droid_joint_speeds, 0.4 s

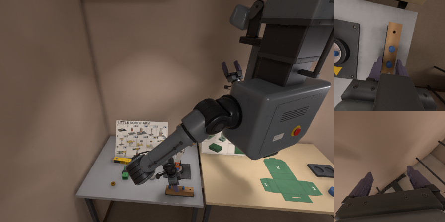R joints 0 -5 3 132 -6 5 -1, 502 -247 735, 68 0 73, 0 100 0, 94. L joints 12 52 -59 96 -53 -26 -12, 241 250 63, -13 -23 -97, -87 48 0, 40. Torso joints 621. Base. Camera -361 591 1017, 79 -35 -50, -40 -92 1

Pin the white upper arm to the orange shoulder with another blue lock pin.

[0.00, 0.00, 0.00, 0.00, 0.00, 0.00, 0.00, 0.00, 0.00, 0.00, 0.00, 0.00, 0.00, 0.00, 0.00, 1.00, 0.000, 0.000, 0.000, 0.000]
